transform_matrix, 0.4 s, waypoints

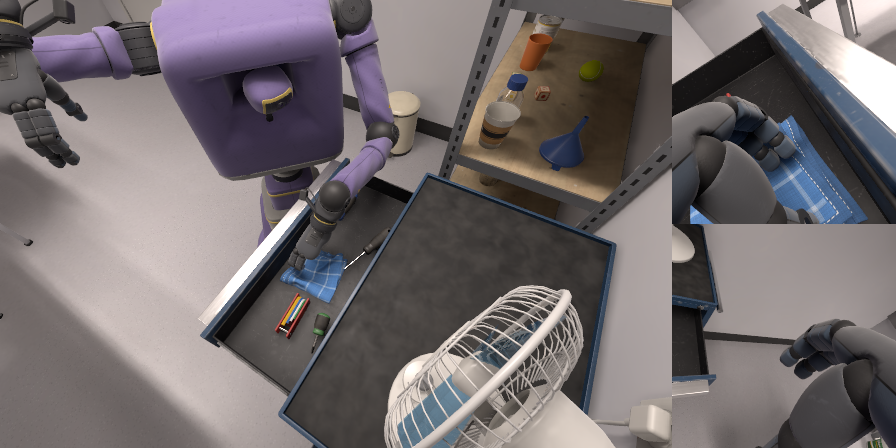R 438 -280 476, 0 0 -100, 100 0 0, 83, tips 17 -11 104, 26 92 107, 7 92 107. L 488 12 40, -15 -13 -98, -75 66 3, 46, tips 16 -9 105, 26 -71 107, 7 -71 107. Camera 903 47 772, -55 8 -83, 22 97 -6
right matrix: 0.001 1.000 0.002 0.438 1.000 -0.001 0.001 -0.280 0.001 0.002 -1.000 0.476; gripper: 0.083; thumb: 0.017 -0.011 0.104; index: 0.026 0.092 0.107; middle: 0.007 0.092 0.107
left matrix: -0.647 -0.748 -0.152 0.488 -0.736 0.664 -0.134 0.012 0.201 0.025 -0.979 0.040; gripper: 0.046; thumb: 0.016 -0.009 0.105; index: 0.026 -0.071 0.107; middle: 0.007 -0.071 0.107

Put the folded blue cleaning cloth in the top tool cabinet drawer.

right matrix: 0.001 1.000 0.002 0.438 1.000 -0.001 0.001 -0.280 0.001 0.002 -1.000 0.477
left matrix: -0.719 -0.616 -0.322 0.491 -0.563 0.788 -0.249 0.001 0.407 0.002 -0.913 0.040; gripper: 0.047; index: 0.026 -0.071 0.106; middle: 0.007 -0.071 0.106
